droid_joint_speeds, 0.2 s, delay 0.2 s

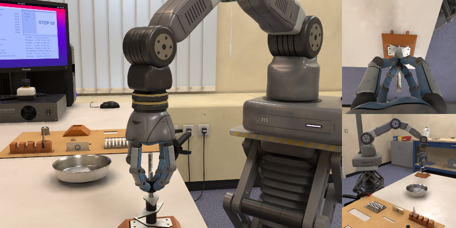R joints 9 59 68 -1 53 -101, 503 -77 108, -1 -1 -100, -4 100 -1, 13, tips 0 -13 122, 13 0 122, 0 13 122, -13 0 122. Torso joints 271. Camera 957 300 333, -79 -58 -18, -59 80 0

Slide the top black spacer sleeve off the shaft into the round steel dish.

[0.00, -0.25, -0.04, 0.00, 0.29, 0.00, 1.00, 0.000, 0.000, 0.000, 0.000, 0.000, 0.000, 0.000, 0.000, 0.000, 0.000, 0.000, 0.000, 0.000]
